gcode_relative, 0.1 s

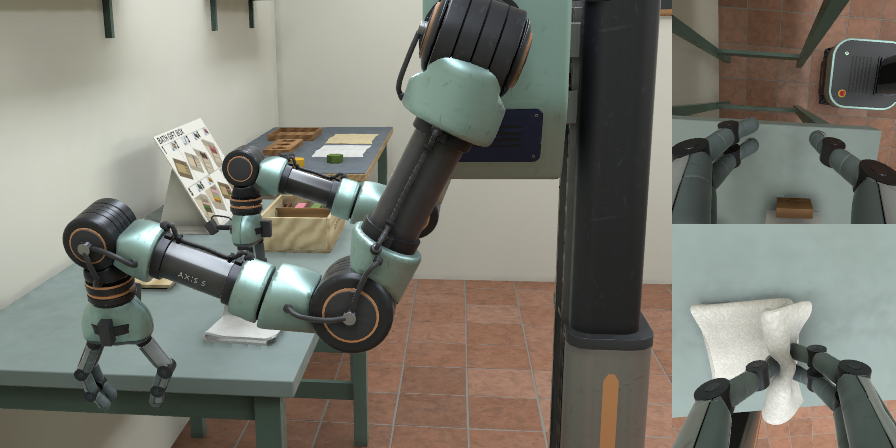R 477 -306 68, 0 0 -100, -5 -100 0, 4, tips 0 -10 143, 12 11 145, -12 11 145. L 512 198 85, -1 -17 -98, -100 -1 1, 50, tips 0 34 146, 12 -33 147, -12 -33 147. Base. Camera 87 1163 563, 15 -96 -24, -99 -14 -2

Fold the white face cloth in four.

T1 G91 G1 X0.8 Y4.3 Z-1.5 A0.0 B0.0 C0.0 S0.0
T2 G91 G1 X0.0 Y0.0 Z0.0 A0.0 B0.0 C0.0 S49.9
